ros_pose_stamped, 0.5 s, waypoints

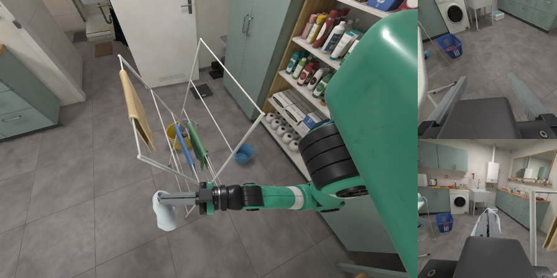R 335 -165 1238, 100 9 -1, 9 -100 0, 2. L 534 199 1083, 84 0 -54, 0 -100 0, 80. Base. Head -86 56. Camera 205 -71 1699, 4 -55 -83, -100 -7 0
right_pose: {position: {x: 0.3353, y: -0.1648, z: 1.2376}, orientation: {x: -0.708, y: -0.035, z: -0.704, w: 0.032}}
right_gripper: {position: 0.0019}
left_pose: {position: {x: 0.5340, y: 0.1990, z: 1.0834}, orientation: {x: -0.878, y: 0.000, z: -0.479, w: 0.000}}
left_gripper: {position: 0.0800}
base: {forward: 0.0000, left: 0.0000, turn_left: 0.000}
head: {pan: -1.500, tilt: 0.985}

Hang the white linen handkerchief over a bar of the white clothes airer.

right_pose: {position: {x: 0.3360, y: -0.1647, z: 1.2378}, orientation: {x: -0.708, y: -0.034, z: -0.705, w: 0.032}}
right_gripper: {position: 0.0007}
left_pose: {position: {x: 0.5346, y: 0.1996, z: 1.0838}, orientation: {x: -0.878, y: 0.000, z: -0.480, w: 0.000}}
base: {forward: -0.0445, left: -0.0250, turn_left: -0.035}
head: {pan: -1.498, tilt: 0.985}
